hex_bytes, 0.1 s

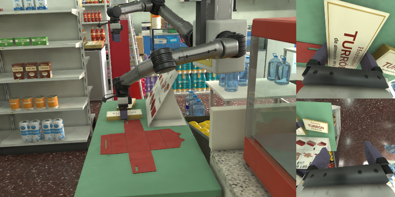R -215 169 1883, 0 100 0, -27 0 96, 94. L -153 532 1460, 0 100 0, -11 0 99, 85. Base. Camera 1412, -1 29 96, 100 4 0

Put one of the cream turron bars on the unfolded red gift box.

8008008008008008000007FE7FE773800800800367800800800
